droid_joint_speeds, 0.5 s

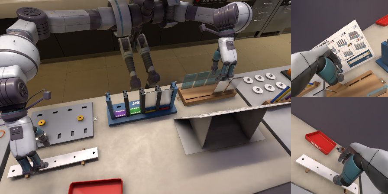R joints -12 111 43 71 101 -49 7, 821 -722 102, 3 0 -100, 98 -18 3, 59, tips 22 19 153, 30 98 155, 5 98 154. L joints 130 41 -72 107 66 -85 53, 791 85 190, 5 -1 -100, -98 18 -5, 23, tips 21 -36 153, 30 -79 155, 6 -79 155. Torso joints 284. Camera 1136 -459 669, -57 27 -78, 40 91 2

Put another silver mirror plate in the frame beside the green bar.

[0.03, 0.00, 0.01, 0.00, 0.00, -0.02, 0.00, 0.50, 0.000, 0.000, 0.000, 0.000, 0.000, 0.000, 0.000, 0.000, 0.000, -0.06, 0.26, -0.01, 0.05, 0.03, 0.15, -0.17, 0.81, 0.000, 0.000, 0.000, 0.000, 0.000, 0.000, 0.000, 0.000, 0.000, -0.011]
